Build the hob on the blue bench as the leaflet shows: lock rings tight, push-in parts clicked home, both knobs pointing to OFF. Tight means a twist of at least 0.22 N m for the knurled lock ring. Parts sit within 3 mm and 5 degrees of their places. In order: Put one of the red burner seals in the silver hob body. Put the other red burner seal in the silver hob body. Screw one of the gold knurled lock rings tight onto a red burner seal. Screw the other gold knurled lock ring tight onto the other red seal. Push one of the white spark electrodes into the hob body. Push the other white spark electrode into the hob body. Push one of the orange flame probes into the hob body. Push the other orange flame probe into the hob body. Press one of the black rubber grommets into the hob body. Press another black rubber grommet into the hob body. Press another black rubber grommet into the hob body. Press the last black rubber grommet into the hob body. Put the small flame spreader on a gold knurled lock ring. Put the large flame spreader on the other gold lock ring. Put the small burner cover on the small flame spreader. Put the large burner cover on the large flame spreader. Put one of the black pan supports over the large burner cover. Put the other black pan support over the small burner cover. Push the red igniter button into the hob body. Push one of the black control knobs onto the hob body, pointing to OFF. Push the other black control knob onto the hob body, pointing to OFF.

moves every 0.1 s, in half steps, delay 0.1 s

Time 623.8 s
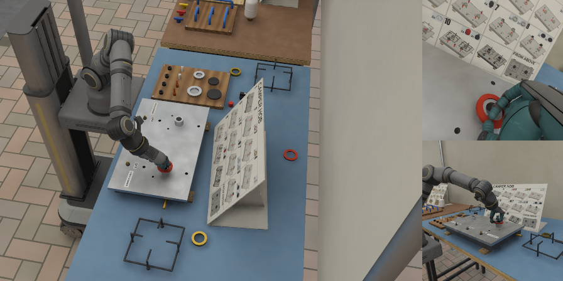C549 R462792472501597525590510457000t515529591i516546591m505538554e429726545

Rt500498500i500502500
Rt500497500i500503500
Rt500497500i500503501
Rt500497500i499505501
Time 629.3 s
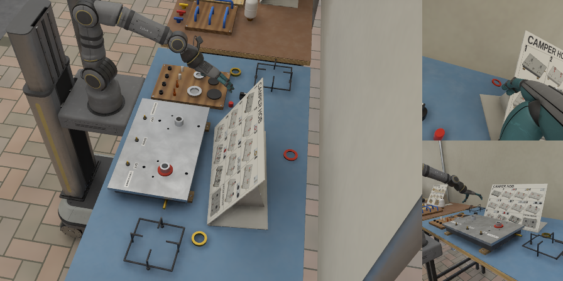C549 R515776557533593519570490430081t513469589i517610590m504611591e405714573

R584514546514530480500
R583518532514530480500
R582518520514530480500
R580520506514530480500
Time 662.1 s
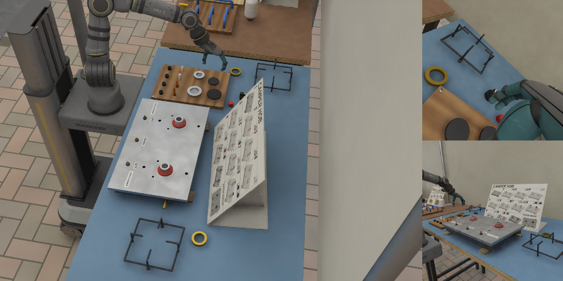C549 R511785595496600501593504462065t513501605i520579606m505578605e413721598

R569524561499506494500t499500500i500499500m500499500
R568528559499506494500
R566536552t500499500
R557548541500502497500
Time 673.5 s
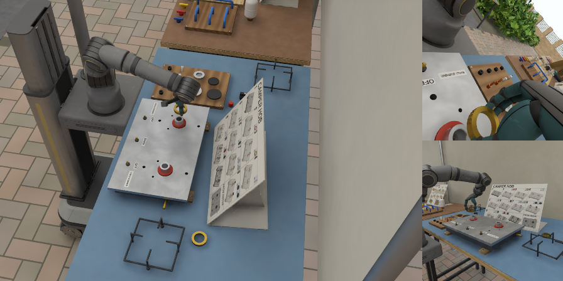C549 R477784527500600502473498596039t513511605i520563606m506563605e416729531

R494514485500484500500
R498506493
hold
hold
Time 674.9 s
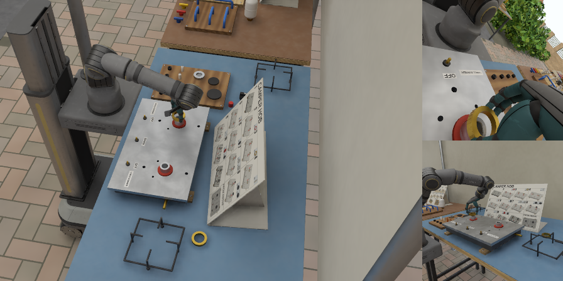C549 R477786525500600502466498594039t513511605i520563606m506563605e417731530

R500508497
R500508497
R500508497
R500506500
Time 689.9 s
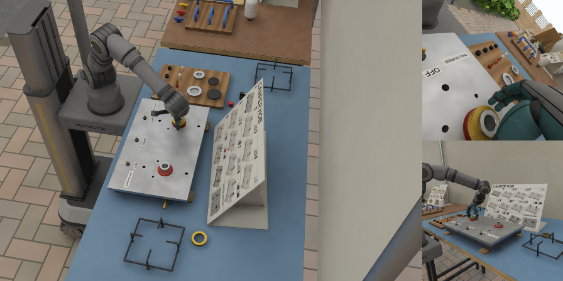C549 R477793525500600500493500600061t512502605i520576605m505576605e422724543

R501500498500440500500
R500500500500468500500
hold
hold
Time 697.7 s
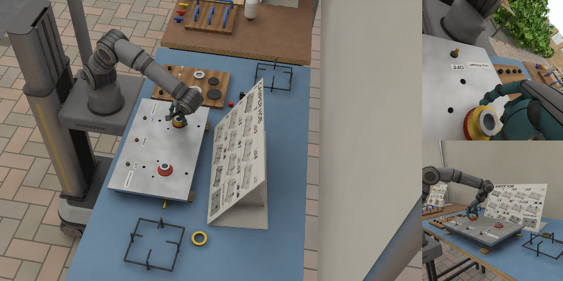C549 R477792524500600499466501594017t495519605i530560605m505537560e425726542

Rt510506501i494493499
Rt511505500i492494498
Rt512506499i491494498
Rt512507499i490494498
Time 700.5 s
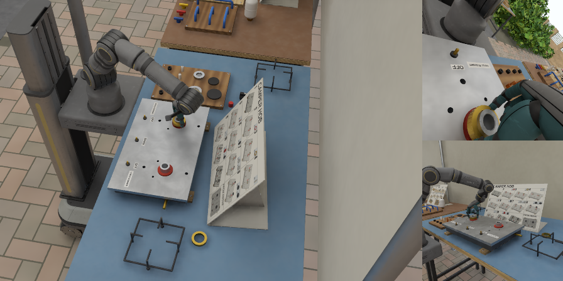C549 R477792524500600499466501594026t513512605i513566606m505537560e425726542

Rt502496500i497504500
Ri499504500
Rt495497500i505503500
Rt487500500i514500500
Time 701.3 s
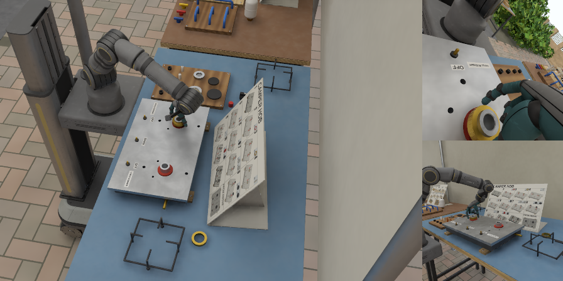C549 R477792524500600499466501594021t494516604i532563606m505537560e425726542

Rt506512501i494488499
Rt508508501
Rt509507501i495493499
Rt510506500i494494498
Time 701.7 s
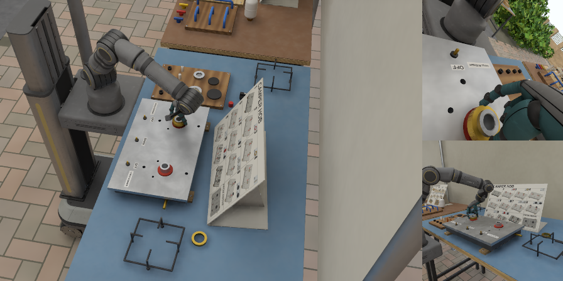C549 R477792524500600499466501594018t496518605i530560606m505537560e425726542

Rt511506500i492494498
Rt512506499i491494498
Rt512506499i490494498
Rt512508499i490493499
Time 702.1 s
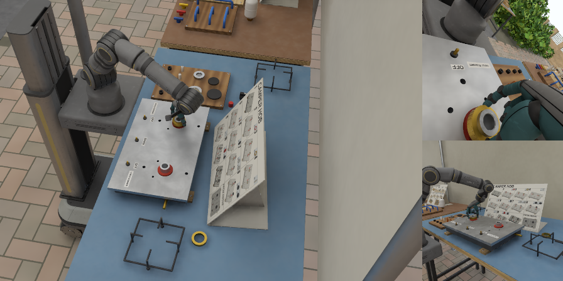C549 R477792524500600499466501594023t503514605i522564605m505537560e425726542

Rt512509499i491492499
Rt510510499i493491499
Rt505500500i495500500
Rt503497500i498503500
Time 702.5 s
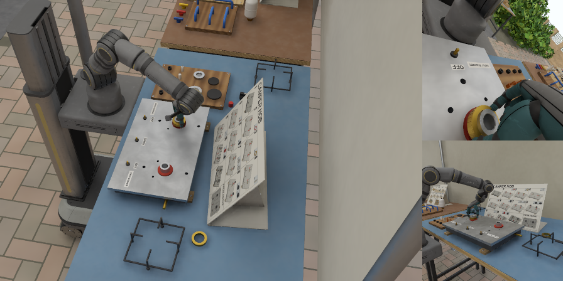C549 R477792524500600499466501594026t514513605i511567605m505537560e425726542

Rt502495500i499504500
R500500500t498496500i502503500
Rt490499500i510501500
Rt482503500i517497500
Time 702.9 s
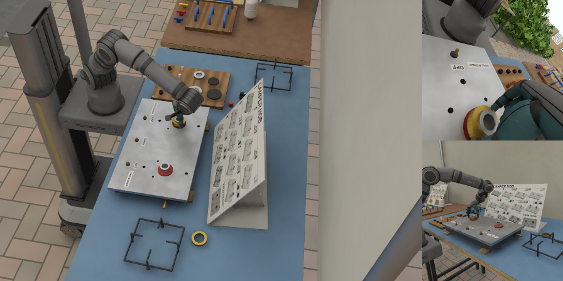C549 R477792524500600499466501594033t511508605i514570605m505537560e425726542

Rt481507499i519493500
Rt488509499i512492500
Rt497510499i503491499
Rt504512501i496489499
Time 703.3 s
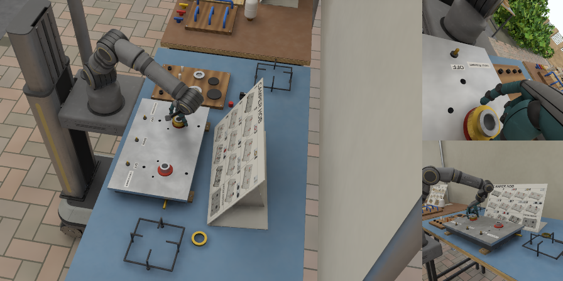C549 R477792524500600499466501594020t494516604i532562605m505537560e425726542

Rt507511501i494489499
Rt508507501i494492499
Rt509507501i494493499
Rt510506500i493494498
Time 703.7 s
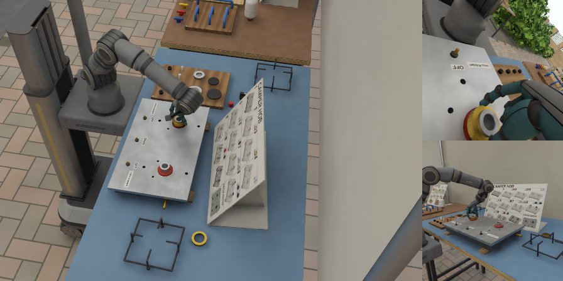C549 R477792524500600499466501594019t497517605i529561606m505537560e425726542

Rt512506499i492494498
Rt513506499i491494498
Rt513507499i490494499
Rt513508499i491492499
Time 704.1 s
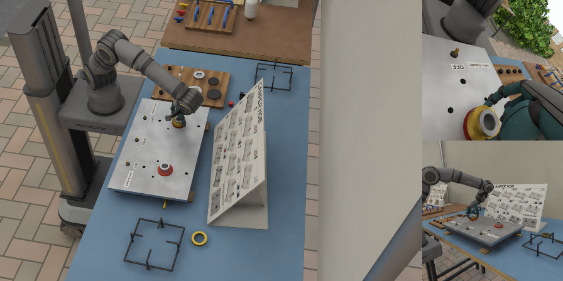C549 R477792524500600499466501594025t505513605i521565605m505537560e425726542

Rt511510499i492491499
Rt509511499
Rt504499500i496501500
Rt503496500i498504500
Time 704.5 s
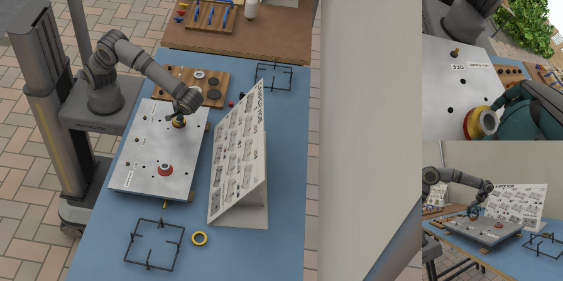C549 R477792524500600499466501594027t514512605i512566606m505537560e425726542

Rt500496500i500504500
Rt494498500i507503500
Rt485501500i515499500
Rt481506499i519495500
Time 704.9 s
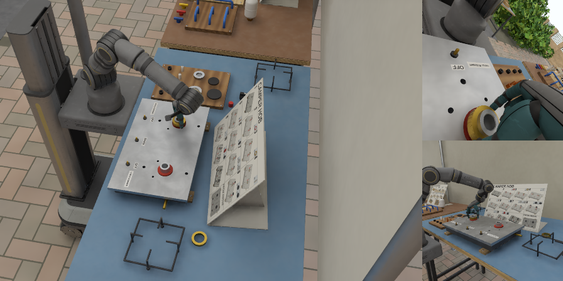C549 R477792524500600499466501594032t508508605i518570606m505537560e425726542

Rt484508499i515492500
Rt493509499i506491499
Rt501511501i498490499
Rt506512501i494489499
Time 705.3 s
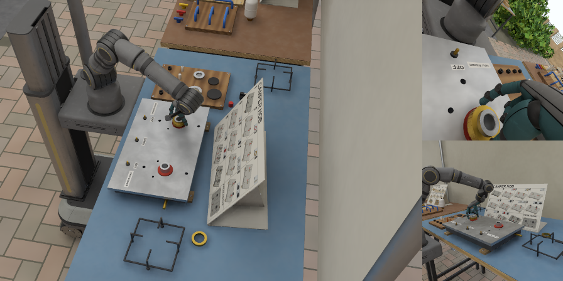C549 R477792524500600499466501594019t494517604i531560605m505537560e425726542

Rt509508501i495492499
Ri495493499
Rt510506500i494494498
Rt511506500i492494498
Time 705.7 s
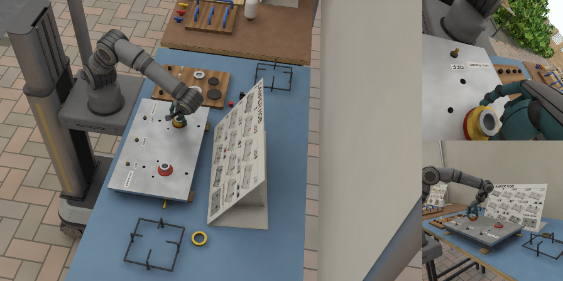C549 R477792524500600499466501594019t497517605i529561606m505537560e425726542

Rt512506499i491494498
Rt513507499i490494499
Rt513508499i490493499
Rt512509499i491492499
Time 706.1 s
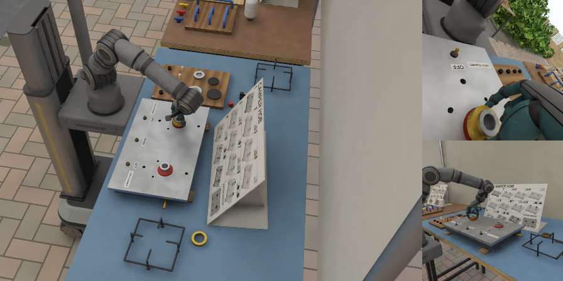C549 R477792524500600499466501594025t507513605i518565606m505537560e425726542

Rt510510499
Rt505500500i496501500
Rt503497500i498504500
Rt501495500i499505500
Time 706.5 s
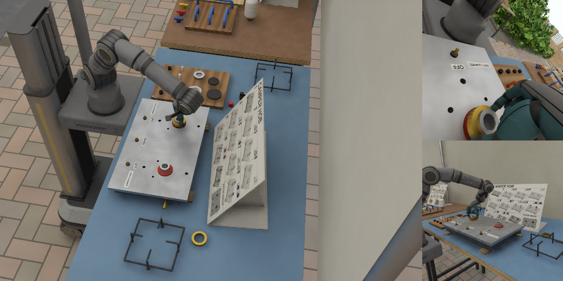C549 R477792524500600499466501594028t514511605i511568606m505537560e425726542

Rt497497500i504503500
Rt488499500i511500500
Rt482504500i518496500
Rt482507499i518493500
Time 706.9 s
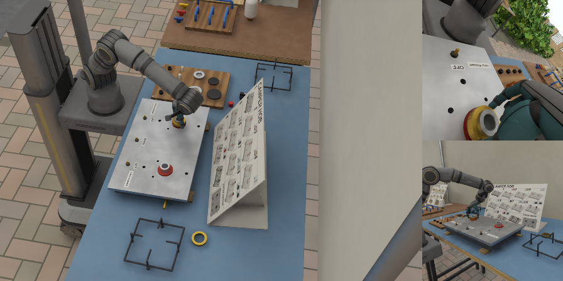C549 R477792524500600499466501594030t501510605i525568606m505537560e425726542

Rt489509499i510492500
Rt498511500i501490499
Rt505512501i495489499
Rt506511500i494490498
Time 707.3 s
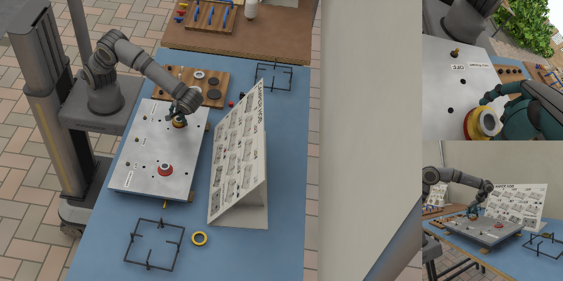C549 R477792524500600499467501594018t495518605i531560605m505537560e425726542

Rt508507501i494493499
Rt509506500
Rt511506500i493494498
Rt512506499i492494498
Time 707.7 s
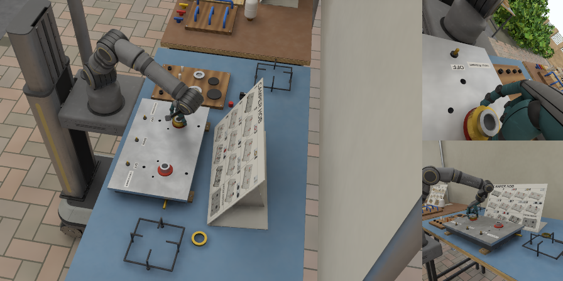C549 R477792524500600499466501594020t498517605i528561606m505537560e425726542

Rt512506499i490494498
Rt513507499i490493499
Rt513509499i491492499
Rt511510499i493491499
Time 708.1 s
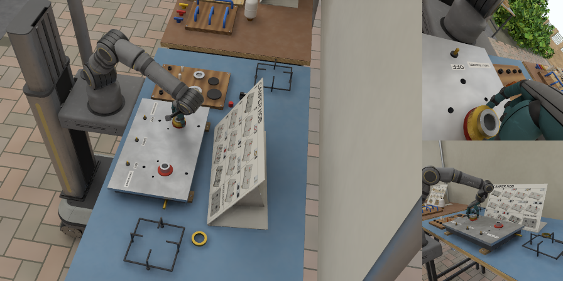C549 R477793524500600499466501594026t509512605i517566606m505537560e425726542

Rt509511499
Rt504498500i497502500
Rt502496500i498505500
Rt499496500i501504500
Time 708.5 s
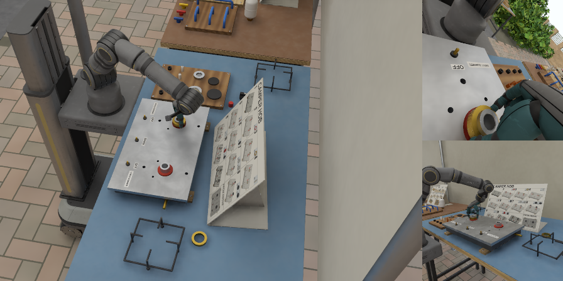C549 R477792524500600499466501594029t515510605i511568606m505537560e425726542

Rt491498500i508502500
Rt484502500i516498500
Rt481506499i519494500
Rt486508499i514492500
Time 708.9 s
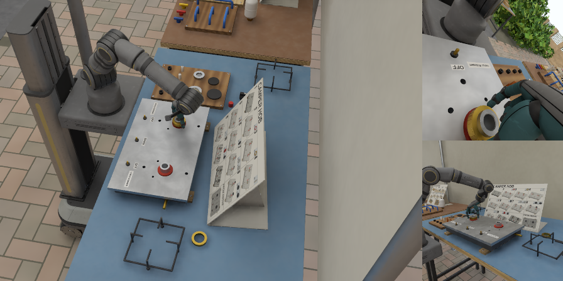C549 R477792524500600499466501594028t497511605i529567606m505537560e425726542

Rt495510499i505491499
Rt503512501i497489499
Rt507512500i494489498
Rt508508501i494492499
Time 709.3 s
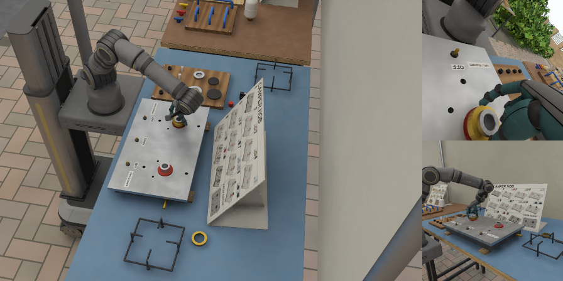C549 R477792524500600499467501594017t495518605i531559605m505537560e425726542

Rt509507501i494493499
Rt510506501i493494499
Rt511506500i492494499
Rt512506499i491495498
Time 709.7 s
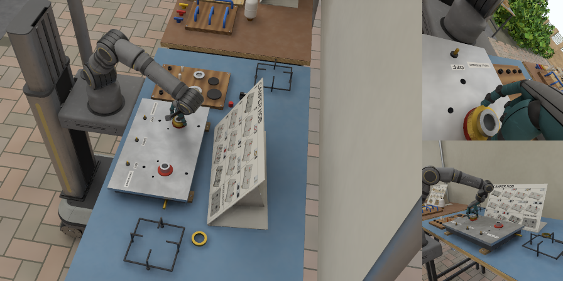C549 R477792524500600499466501594021t499516605i526562606m505537560e425726542

Rt513507498i490494498
Rt513508498i491493498
Rt511509499i492492499
Rt509510499i494491499
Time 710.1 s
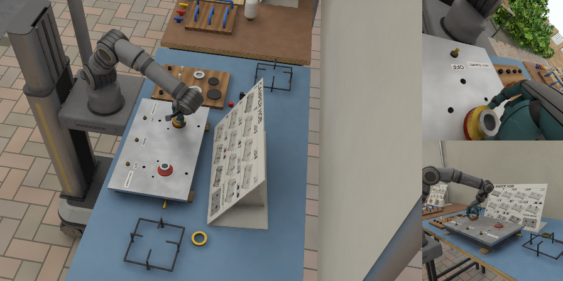C549 R477793524500600499466501594026t511513605i515566605m505537560e425726542

Rt504499500i496501500
Rt502496500i498504500
Ri500505500
R500500500t495497500i505503500
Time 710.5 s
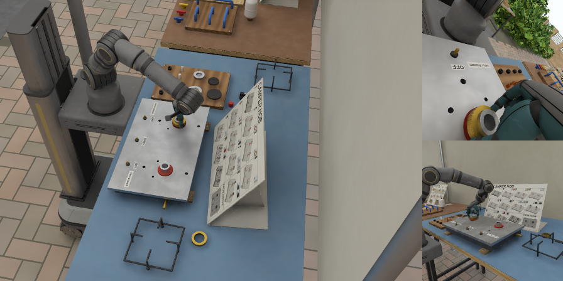C549 R477792524500600499466501594031t515510605i511569605m505537560e425726542

Rt487500500i513500500
Rt481505500i519495500
Rt483507499i517493500
Rt491509499i508492500
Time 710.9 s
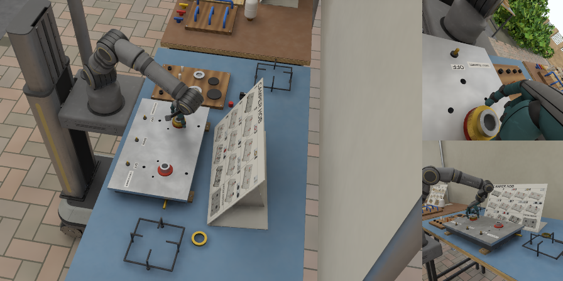C549 R477792524500600499466501594027t497511605i530566606m505537560e425726542

Rt500511500i499490499
Rt506512501i495489499
Rt508509501i494491499
Rt508507501
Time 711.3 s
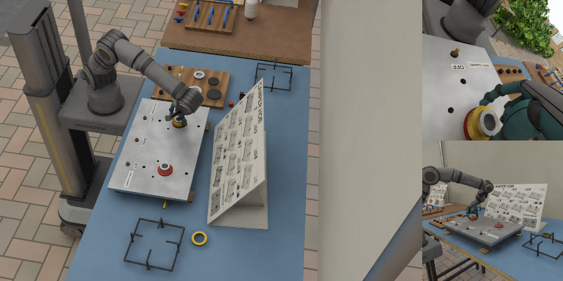C549 R477792524500600499467501594018t496518605i530560605m505537560e425726542

Rt509507500i494493498
Rt510506500i492494498
Rt512506499i491494498
Rt513507499i490494499
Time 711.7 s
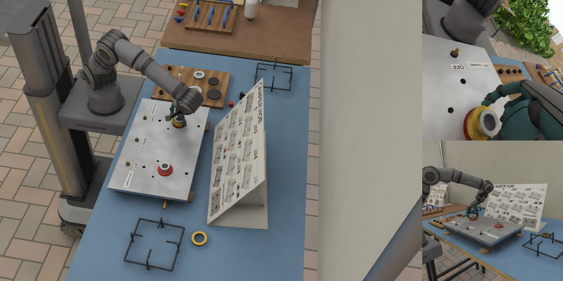C549 R477793524500600499466501594022t500515605i525563605m505537560e425726542

Rt513508499i490493499
Rt512509499i491492499
Rt511510499i494491499
Rt506500500i496500500
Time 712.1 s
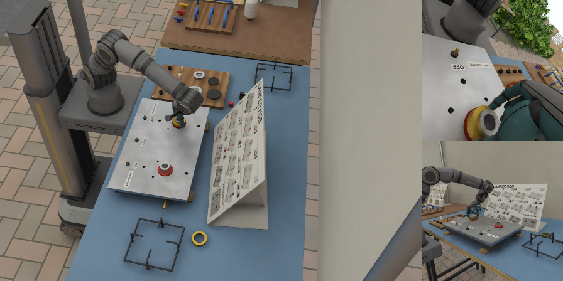C549 R477793524500600499466501594027t512512605i513566606m505537560e425726542

Rt503498500i497503500
Rt502496500i499504500
Rt498497500i502503500
Rt490499500i510501500
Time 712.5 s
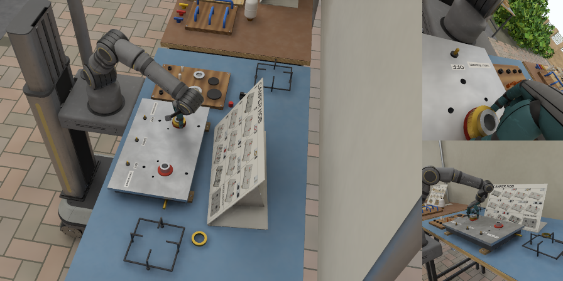C549 R477792524500600499466501594032t515509605i512570606m505537560e425726542

Rt482503500i517497500
Rt481507499i518494500
Rt488509499i512492500
Rt497510499i503491499
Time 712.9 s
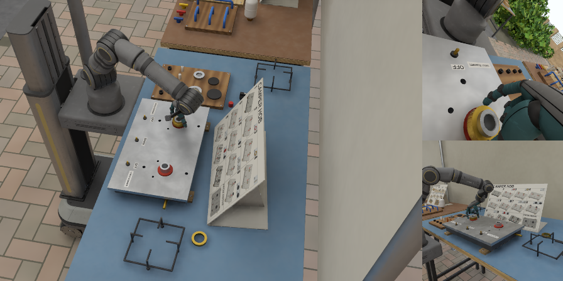C549 R477792524500600499466501594023t494515604i532563606m505537560e425726542

Rt504512501i496489499
Rt507511500i494489498
Rt509508501i495492499
Rt509507501i494493499
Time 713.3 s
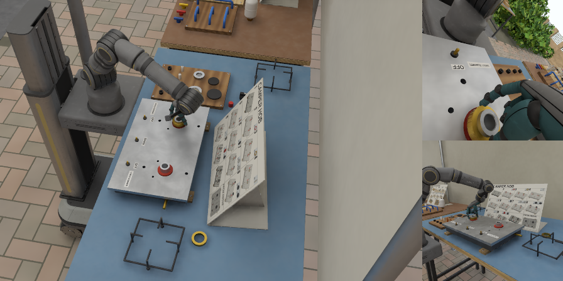C549 R477792524500600499466501594017t495518604i530560605m505537560e425726542

Rt511506500i493494498
Rt511506499i491495498
Rt513506499i491494498
Rt513507499i490494499
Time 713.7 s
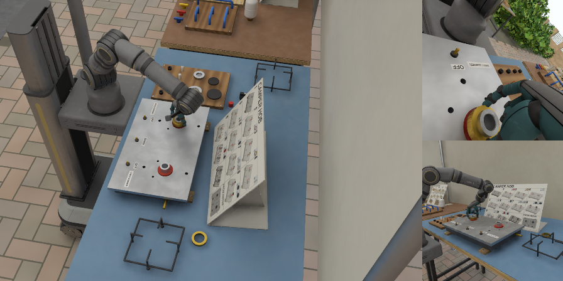C549 R477793524500600499466501594023t502515605i523564605m505537560e425726542

Rt512508499i491493499
Rt511510499i492492499
Rt509510499
Rt504499500i497502500
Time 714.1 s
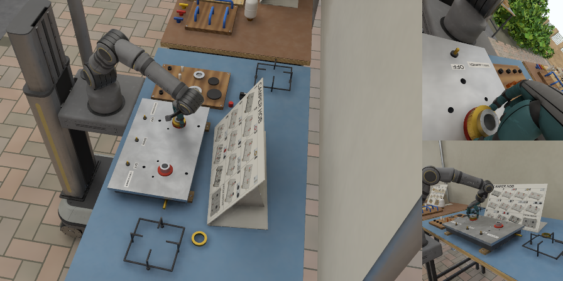C549 R477793524500600499466501594026t513512605i512566605m505537560e425726542

Rt502496500i498505500
Rt500496500i500505500
Rt494497500i507503500
Rt485501500i515499500
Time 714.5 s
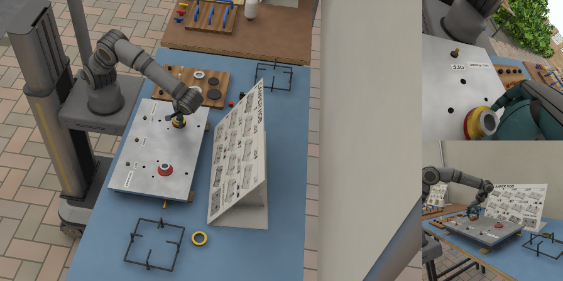C549 R477792524500600499466501594032t513509605i513571605m505537560e425726542

Rt481505499i519494500
Rt484508499i515492500
Rt493509499i507491499
Rt501511500i498490499
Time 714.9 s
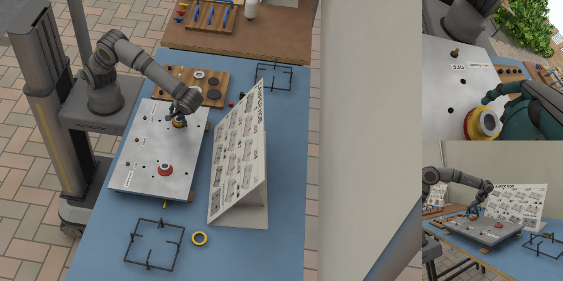C549 R477792524500600499466501594022t494515604i532563605m505537560e425726542

Rt506512501i494489499
Rt508508501
Rt509507501i495493499
Rt510506500i494494498
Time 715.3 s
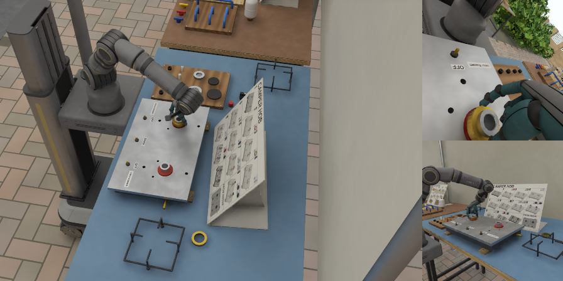C549 R477792524500600499466501594018t496517605i529560605m505537560e425726542

Rt511506500i492494498
Rt512506499i491495498
Rt513507499i490494499
Rt513508499i490493499
